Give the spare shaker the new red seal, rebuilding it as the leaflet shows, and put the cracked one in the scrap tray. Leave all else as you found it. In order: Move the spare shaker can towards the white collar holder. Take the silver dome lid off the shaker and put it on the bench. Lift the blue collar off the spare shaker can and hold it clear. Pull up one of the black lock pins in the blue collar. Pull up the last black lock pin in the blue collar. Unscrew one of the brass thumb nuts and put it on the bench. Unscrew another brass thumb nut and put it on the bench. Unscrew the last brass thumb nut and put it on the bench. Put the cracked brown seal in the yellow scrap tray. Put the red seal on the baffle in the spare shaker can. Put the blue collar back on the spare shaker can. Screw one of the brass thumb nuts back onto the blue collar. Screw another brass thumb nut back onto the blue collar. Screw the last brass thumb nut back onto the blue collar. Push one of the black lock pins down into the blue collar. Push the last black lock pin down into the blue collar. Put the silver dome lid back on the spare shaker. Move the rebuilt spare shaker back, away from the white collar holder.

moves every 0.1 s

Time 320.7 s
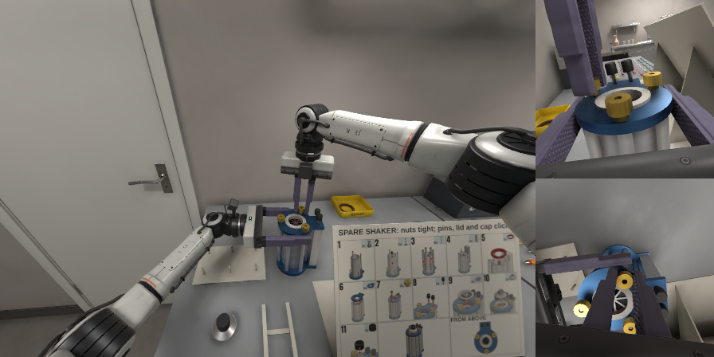C529 R530586360500600500593500463020e578523302 L533591351600500501501500400101e438590280

R500500500500554500500
R500500501499554500500e496494499
R500500501499554500500
R500500501500554499500
R500500501500554499500
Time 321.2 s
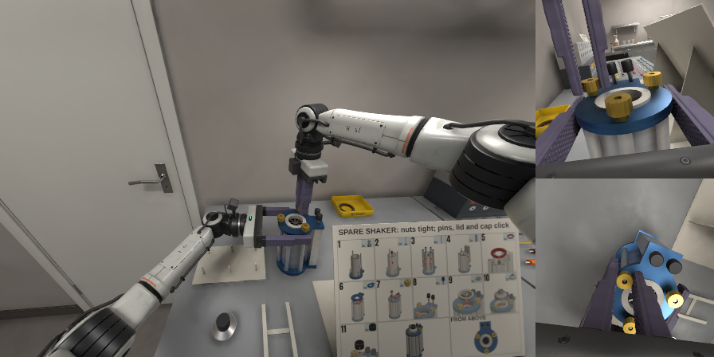C529 R530586360500600499515500401020e577521301 L533591351600500501501500400101e438590280

R500500501500554500500
R500500501500554500500
R500500501500554500500
R499500501500554500500
R500500501500554500500e497493499
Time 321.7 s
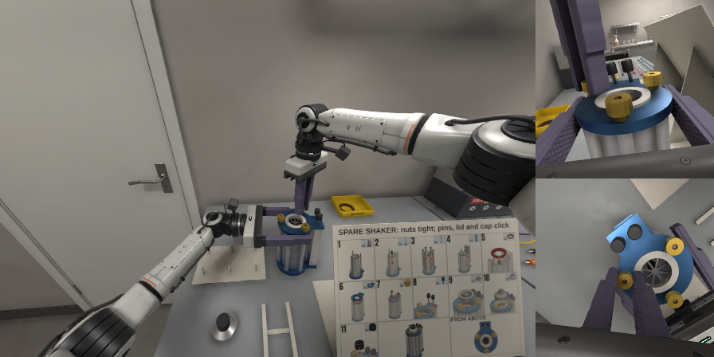C529 R530586360500600500422500437020e577519301 L533591351600500501501500400101e438590280

R500500501500554500500
R500500501500555500500
R500500501500555500500
R500500501499554500500
R500500501499554500500
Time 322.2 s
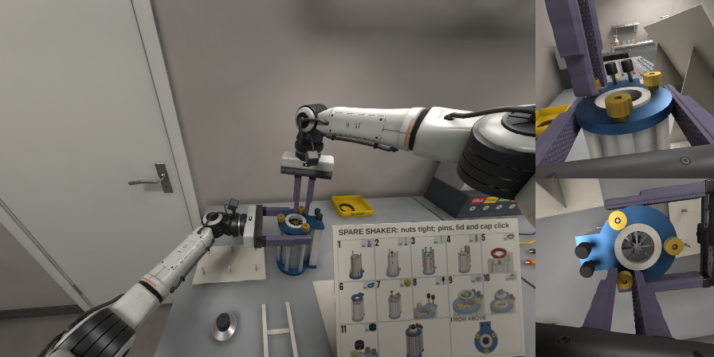C529 R530586360499600499407500536020e576516300 L533591351600500501501500400101e438590280

R500500501500554500500
R500500501500554499500
R500500501500554499500e494492498
R500500501500554500500
R501500501500554500500
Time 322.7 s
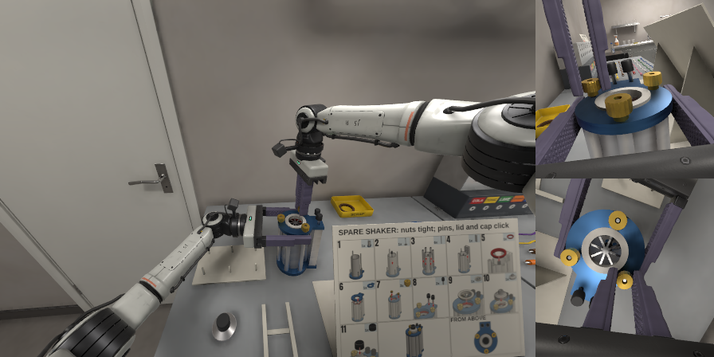C529 R530586360499600500484500599020e574513299 L533591351600500501501500400101e438590280

R501500501500554499500
R501500501499553499500
R500500501499541500500
R500500501500526500500
R500500501500518500500
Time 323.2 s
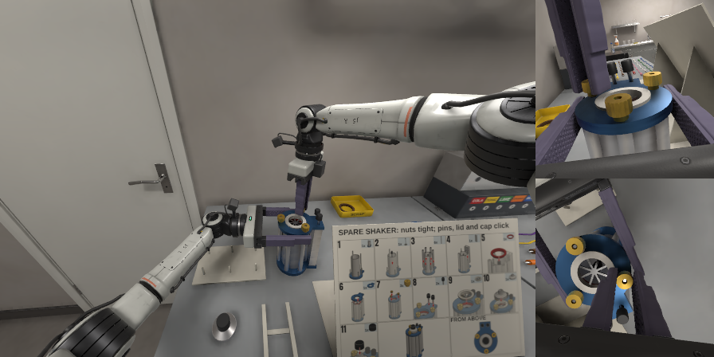C529 R530586360499600500556501583020e573511298 L533591351600500501501500400101e438590280

R500500501500516500500
R500500501500516500500e495496499
R500501500499516500500e489489495
R500500500499514500515e481483493
R500500500500508500509
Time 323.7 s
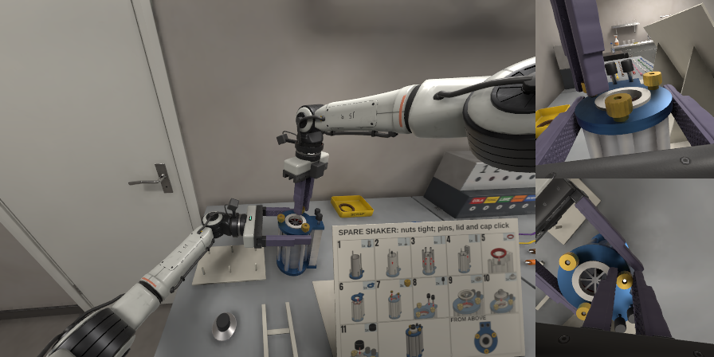C529 R530586360499600500577501564020e568506296 L533591351600500501501500400101e438590280

hold
hold
R500500500500492499500
R500501500500472499500e509511505
R500501500500454500500
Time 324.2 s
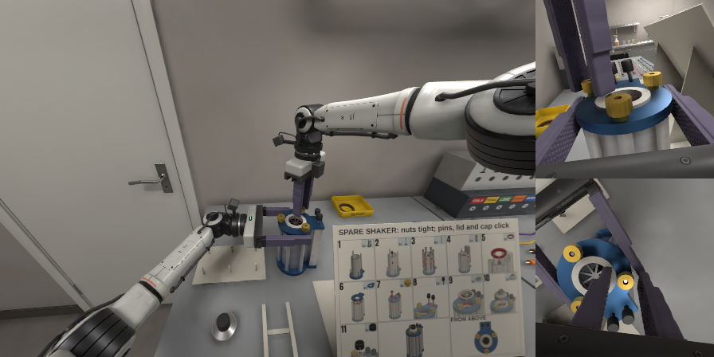C529 R530586360500600500556500583035e569507297 L534591351600500501501500400101e438590280

R502500501500447501504e513515507
R500499500500446500500
R500500500500446500500
R500501500500446500500
R501501501500446500500
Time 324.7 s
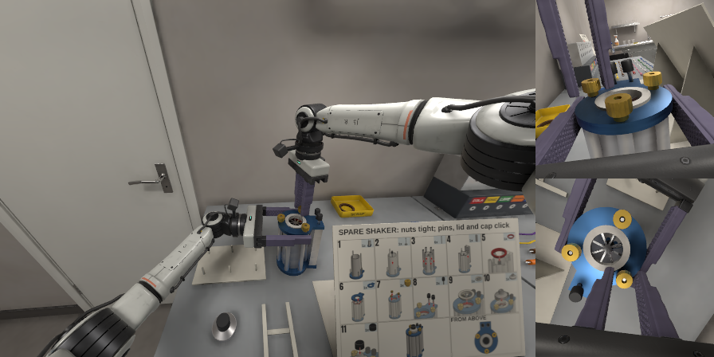C529 R530586360500600499457500590029e573513299 L533591351600500501501500400101e438590280

R500500500500446500500
R500500500501446500500
R500500500501446501500
R500501500500446501500
R500500500500446500500
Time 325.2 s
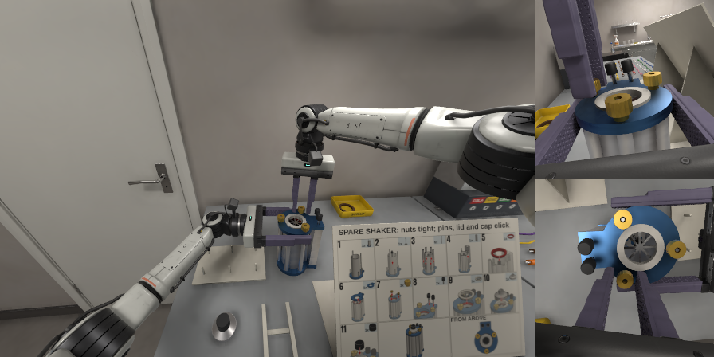C529 R530586360499600500400499508029e576516300 L533591351600500501501500400101e438590280

R500500501500446500500
R500500501500446500500
R500501500500446500500
R500500500500446500500
R500500500500446500500
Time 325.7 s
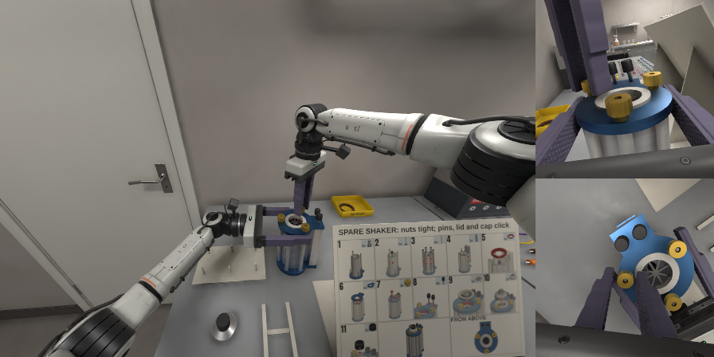C529 R530586360500600500443500418029e576519301 L533591351600500501501500400101e438590280

R500500500500446500500e502501499
R500500500500446501500
R500500500500446501500
R500501500500446500500
R500501500500446500500e499500500
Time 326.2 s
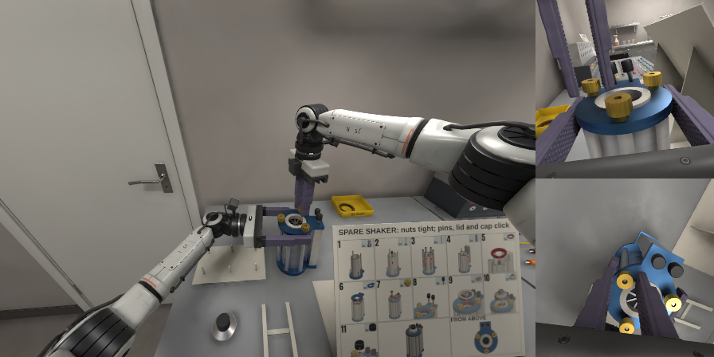C529 R530586360500600499543500409029e577521301 L533591351600500501501500400101e438590280

R500500501500446500500
R500499501501446500500
R500501500500446500500
R500500500500453500500
R500500500500474500500
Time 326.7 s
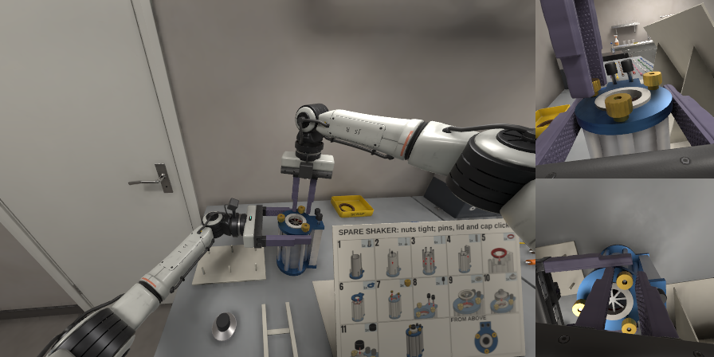C529 R530586360500600500598500481029e577523302 L533591351600500501501500400101e438590280

R500500500500492500500
hold
hold
R500501500500501500484
hold
hold
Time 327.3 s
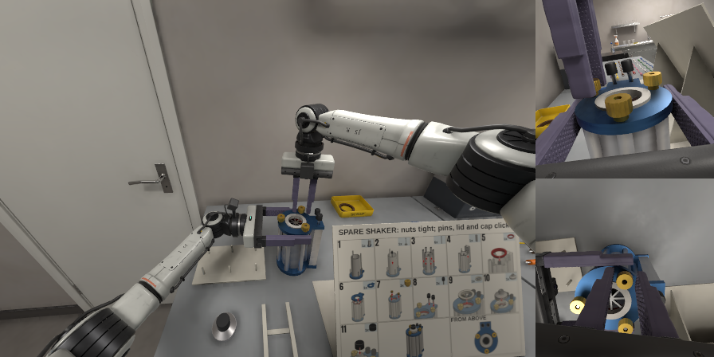C529 R530586360500600500599500483023e577523302 L533591351600500501501500400101e438590280

R500500500
hold
hold
R500500500500506500500
R500500500500526500490
R500500500500544500500e499494499
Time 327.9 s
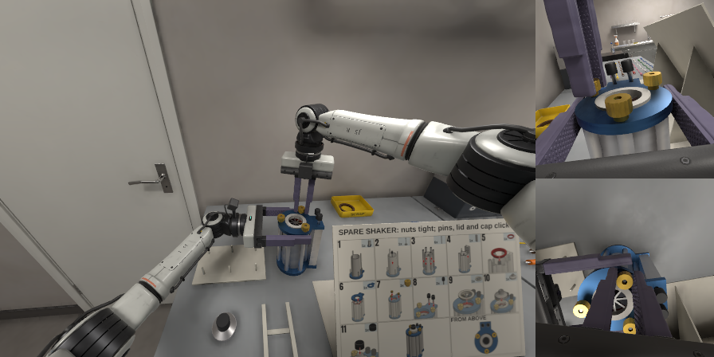C529 R530586360500600500594500466020e578522301 L533591351600500501501500400101e438590280

R500500500500550500500
R500500500499550500500
R499500500499550500500
R499500500500551500500
R499500500500551500500
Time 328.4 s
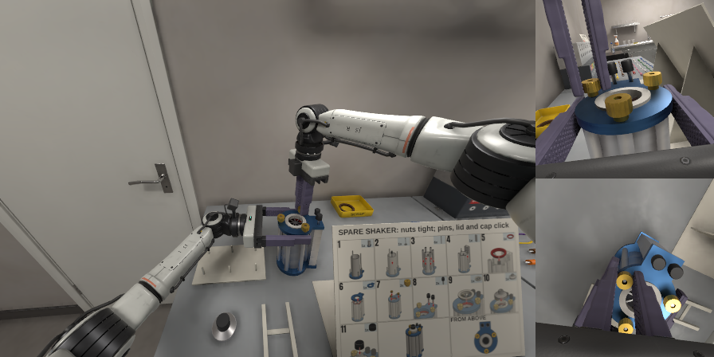C529 R530586360499600500525500403020e577520301 L533591351600500501501500400101e438590280

R499500501500551500500
R499500501499550500500e495494499
R499500501499550500500
R499500501500551500500
R499500501500551500500
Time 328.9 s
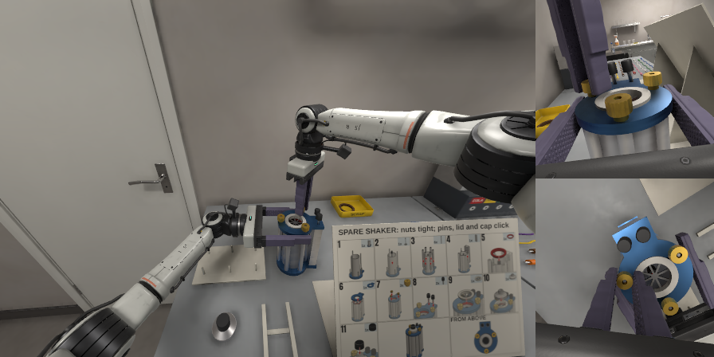C529 R530586360500600500433499425020e576518300 L533591351600500501501500400101e438590280

R499500501500551500500
R499500502500551500500
R500500502500551500500
R500500502500551500500
R500500502500551500500e495493499
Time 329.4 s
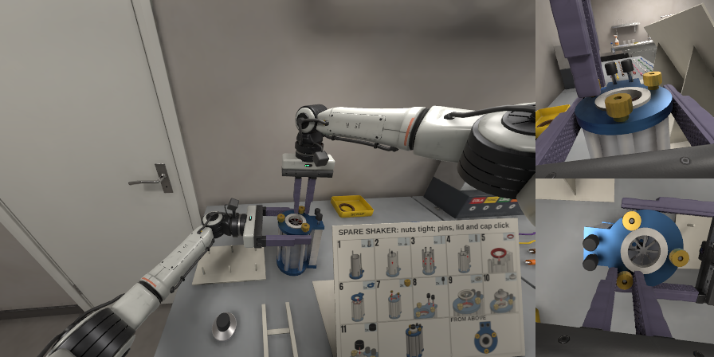C529 R530586360499600500401500514020e575516300 L533591351600500501501500400101e438590280

R500500502500551500500
R500500502500551499500
R500500502500551499500
R501500501500551500500
R501500501500550500500
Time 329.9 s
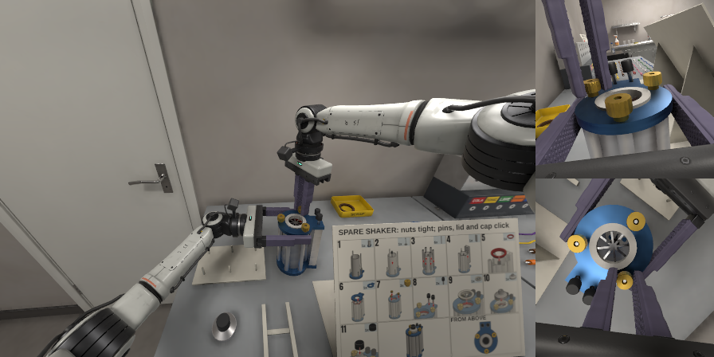C529 R530586360499600500457500590020e574512299 L533591351600500501501500400101e438590280

R501500501500550499500
R501500501500551499500
R501500501499551500500e497499500
R501500501499547500500
R501500501499534500500
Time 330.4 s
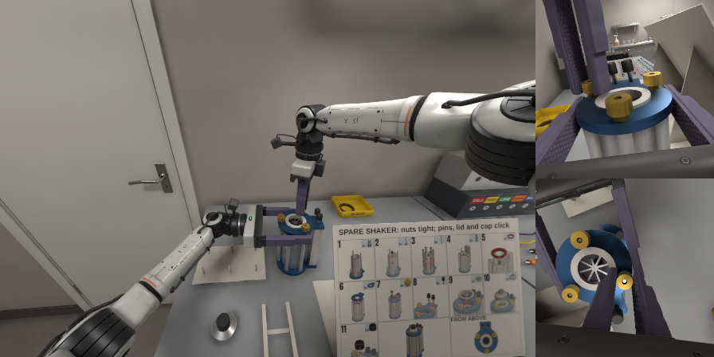C529 R530586360499600500548500588020e572510298 L533591351600500501501500400101e438590280

R501500500500523500500
R501500500500518499500
R500501499499517499500e488491497
R500501500499517500500e476481492
R501500501499513500514e476483492
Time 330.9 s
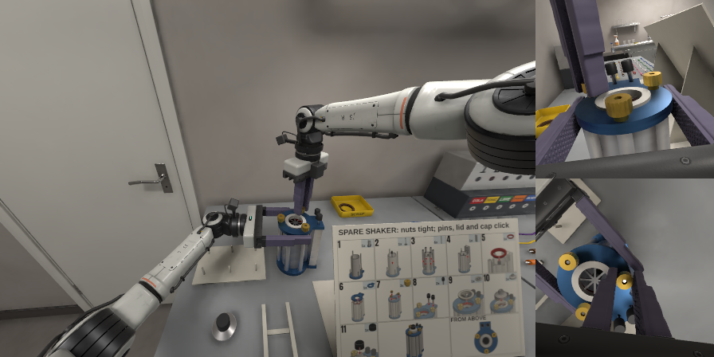C529 R530586360499600500577501563020e567505296 L533591351600500501501500400101e438590280

R501500501499506500509
hold
hold
hold
R500500500500500500500
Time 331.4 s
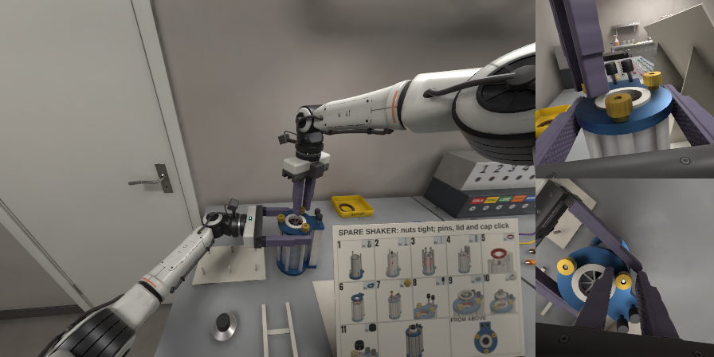C529 R530586360499600499581501559029e564504295 L533591351600500501501500400101e438590280

R500501499501488500500e506502502
R499501499501466500500e517512506
R499500499500451500500e523521510
R501500501500446500500
R501500501501446500500
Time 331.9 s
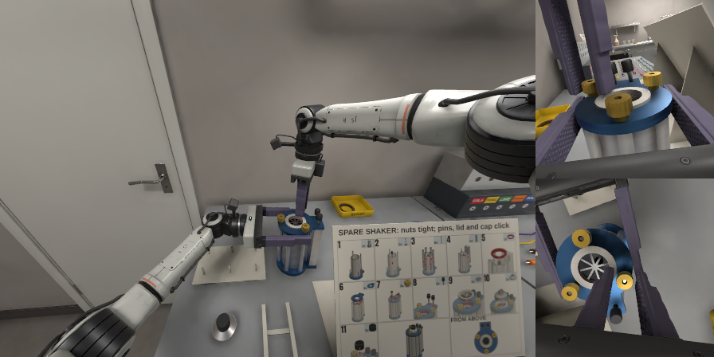C529 R530586360500600499528501596029e571510298 L533591351600500501501500400101e438590280

R500500500500446500500
R500500500500446500500
R500500500500446500500
R499500500500446500500
R499501501500446501500
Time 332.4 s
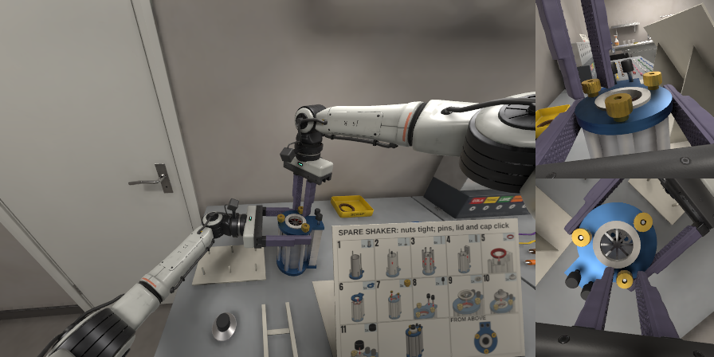C529 R530586360500600499431500572029e574514299 L533591351600500501501500400101e438590280

R500501500500446501500
R501500500501446500500
R500500500501446500500
R500500500500446500500
R500500500500446500500
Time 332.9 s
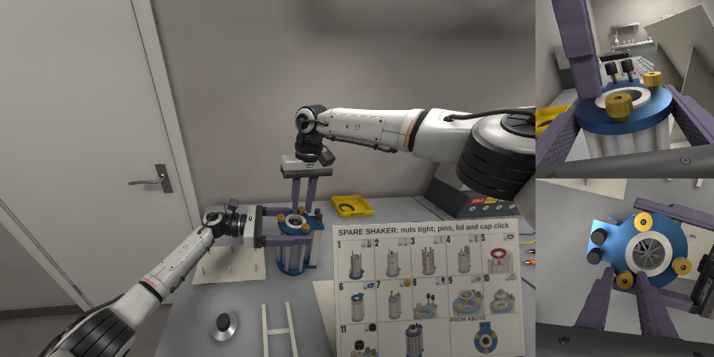C529 R530586360500600500403500476029e576517300 L533591351600500501501500400101e438590280

R500500501500446500500
R500500500500446500500
R500501500500446500500
R500501500500446500500e500501500
R500500500500446500500
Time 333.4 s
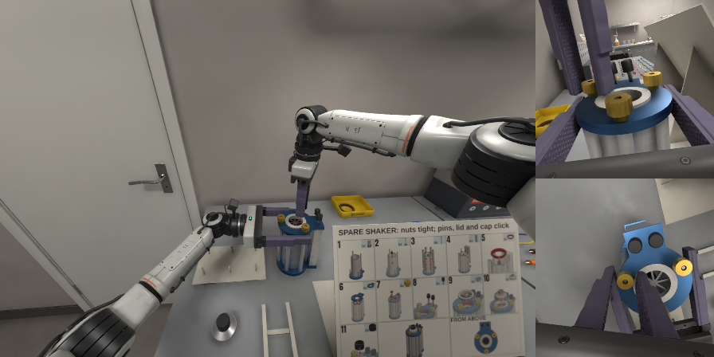C529 R530587360500600500471500404029e577519301 L533591351600500501501500400101e438590280

R499499500500446501500
R500500500500446500500
R501500501500446500500
R500501500500446500500
R500501500500446500500
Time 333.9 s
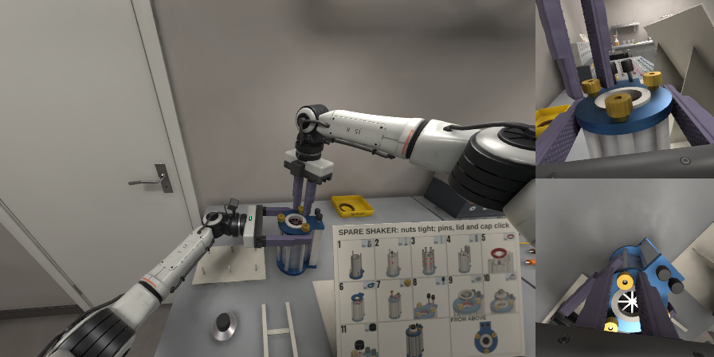C529 R530586360499600500568500427029e578522301 L533591351600500501501500400101e438590280

R500500500500446500500
R500500500500446500500
R500500500500446500500
R500500501500459500500
R500500500500481500500
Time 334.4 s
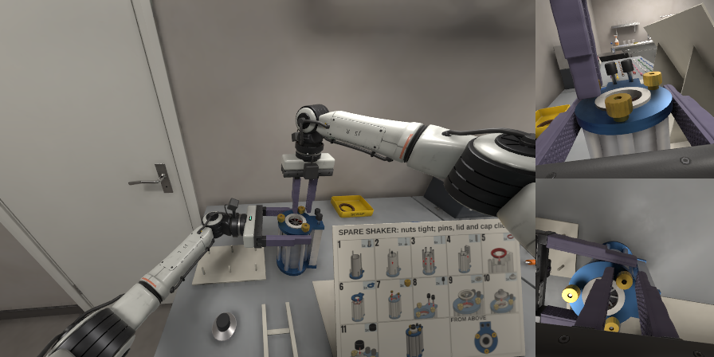C529 R530586360499600499599501515029e578524302 L533591351600500501501500400101e438590280

hold
R500500500
hold
R500500500500500500484
hold
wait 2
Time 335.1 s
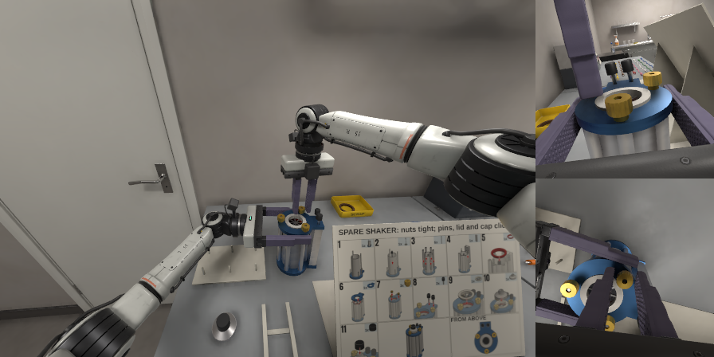C529 R530586360499600500598501519021e578524302 L533591351600500501501500400101e438590280

R500500501500512500500e498496500
R500500501500535500500
R500500501500550499500
R500500501500553499500
R500500501500554500490
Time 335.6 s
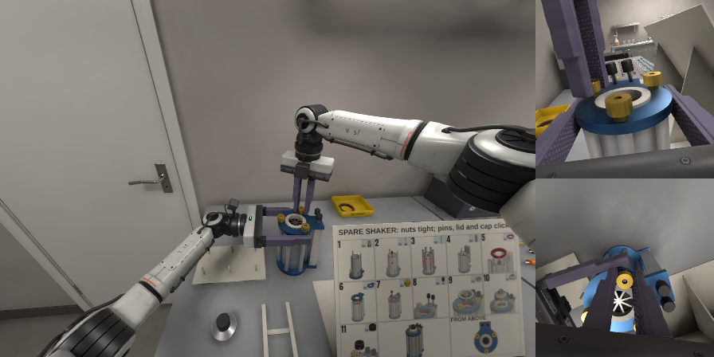C529 R530586360500600500584500446020e577523302 L533591351600500501501500400101e438590280

R500500501500554500500
R500500501500554500500e499493498
R500500501500554500500
R500500501500554500500
R500500501500554500500
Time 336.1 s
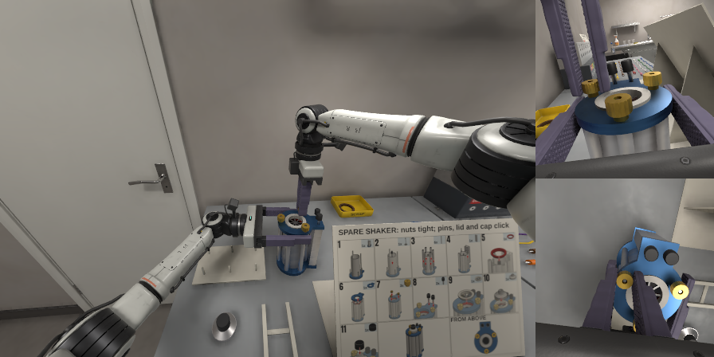C529 R530586360499600500495500400020e577520301 L533591351600500501501500400101e438590280

R500500501500555500500
R500500501499555500500
R500500501499554500500
R500500501500554500500
R500500501500554500500e497492498
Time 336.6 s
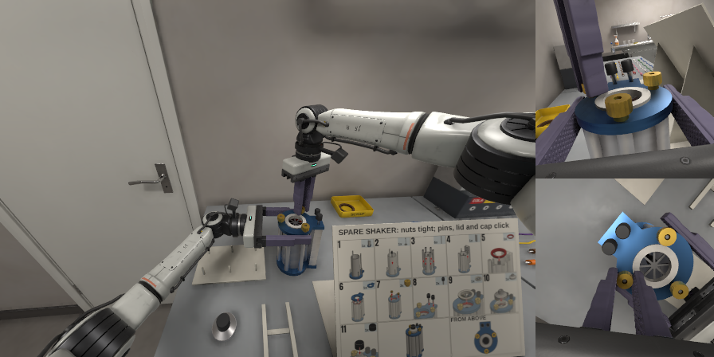C529 R530586360499600500411499454020e576518301 L533591351600500501501500400101e438590280

R500500501500554500500
R500500501500554500500
R500500501500554500500
R500500501500554500500
R500500501499554500500
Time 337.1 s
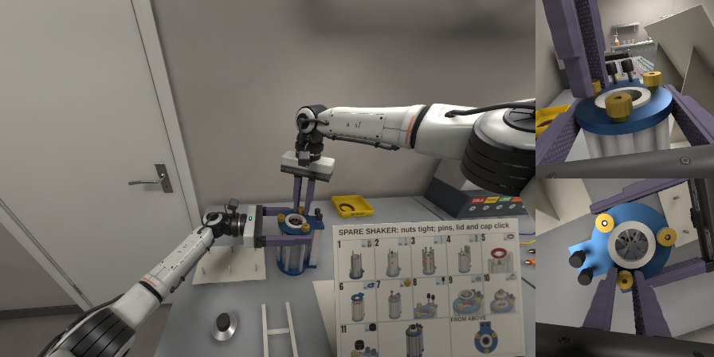C529 R530586360499600500416499554020e575515299 L533591351600500501501500400101e438590280

R500500501499554500500
R500500501500554499500
R500500501500554499500
R500500501500555499500e494492497
R500500501499555500500
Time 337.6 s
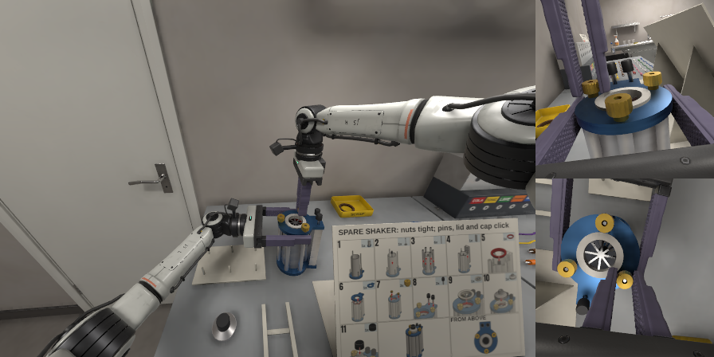C529 R530586360499600500505500600020e573512299 L533591351600500501501500400101e438590280

R500500501499554500500
R500500501500546500500
R500500501500533500500
R500500501499524500500
R500500500499520500500e492494498
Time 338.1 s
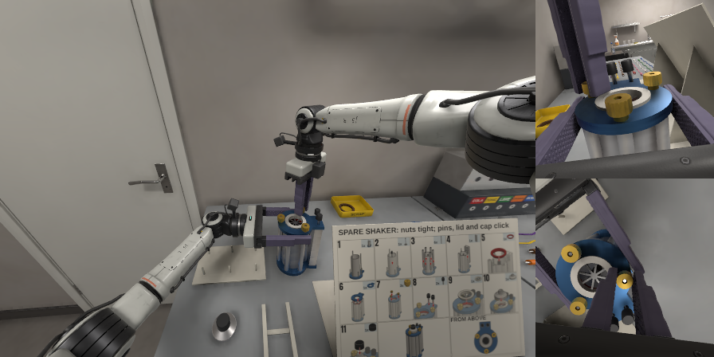C529 R530586360499600500568501573020e571510298 L533591351600500501501500400101e438590280

R500501500499520500500e481483493
R500500501499517500515e475482491
R500500501500509500509
hold
hold
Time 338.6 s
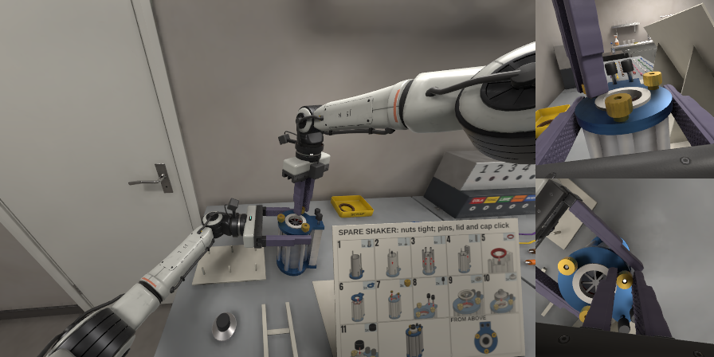C529 R530586360499600500581501558031e564503295 L533591351600500501501500400101e438590280

hold
hold
R500500499500491499500
R500501499500470499500e514511505
R500501499500453500500e525521510
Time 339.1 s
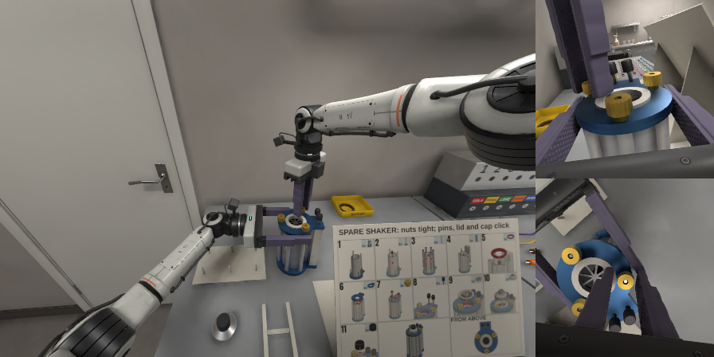C529 R530586360500600499559500581029e567505296 L534591351600500501501500400101e438590280

R501500501500447501500
R501500501500446500500
R500500500500446500500
R500500500500446500500
R500500501501446500500
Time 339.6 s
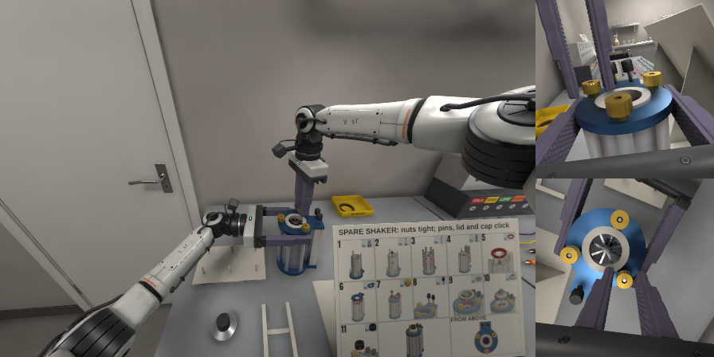C529 R530586360500600500460500592029e573512299 L533591351600500501501500400101e438590280

R500500500500446501500
R500501500500446501500
R500501500500446500500
R500500500500446500500
R500500501501446500500
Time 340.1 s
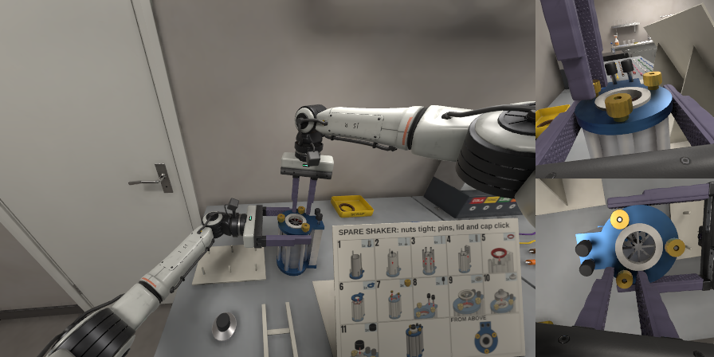C529 R530586360500600499401500512029e575516300 L533591351600500501501500400101e438590280

R500500500501446500500
R500500500500446500500
R500501500500446500500
R500500500500446501500
R500500500500446500500
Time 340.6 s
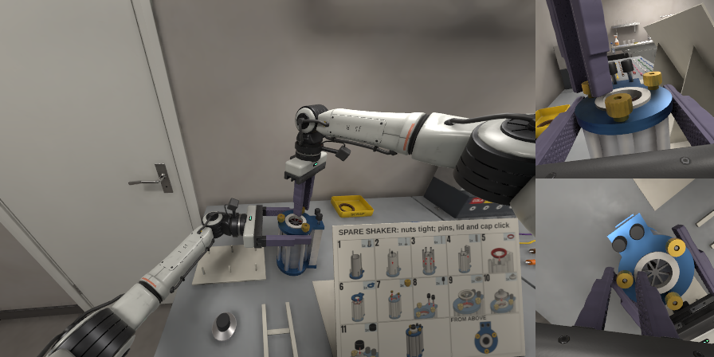C529 R530586360499600500440500420029e577519301 L533591351600500501501500400101e438590280

R500501500500446500500
R500500500500446500500e500502501
R501499501500446500500
R500500500500446500500
R500501500500446500500
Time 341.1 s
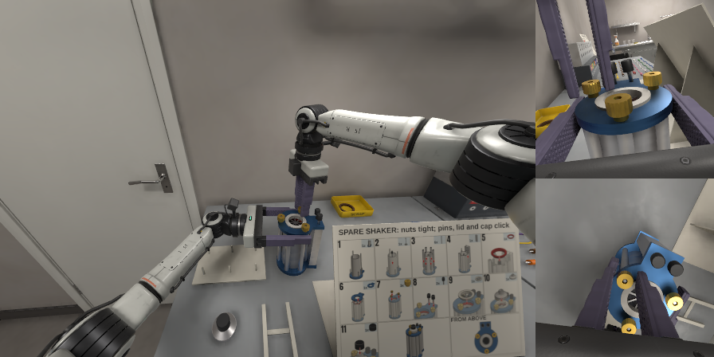C529 R530586360500600500539500408029e577521301 L533591351600500501501500400101e438590280

R500501500500446500500
R500500500500446500500
R500500500500446500500
R500500500500455500500
R500500501500476500500
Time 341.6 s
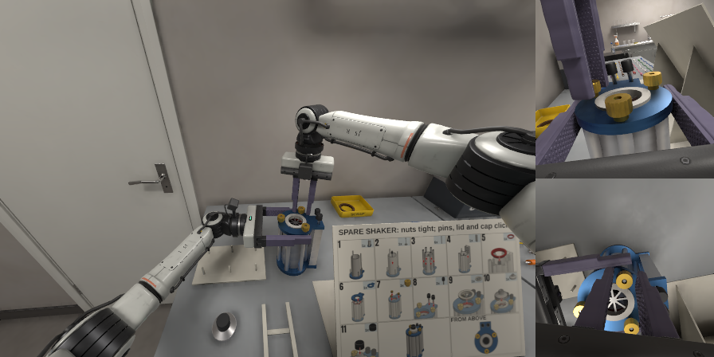C529 R530586360500600500597500476029e578523302 L533591351600500501501500400101e438590280

hold
hold
R500501500500500500481
R500500499
hold
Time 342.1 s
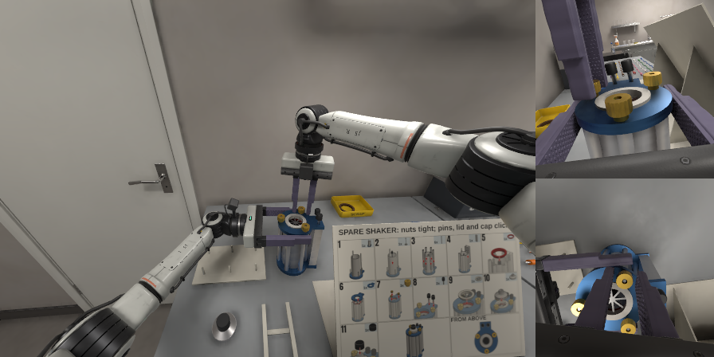C529 R530586360500600500598500478023e578524302 L533591351600500501501500400101e438590280

hold
hold
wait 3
R500500500500502500500
R500500500500519500500e498495500
R500500500500540500500
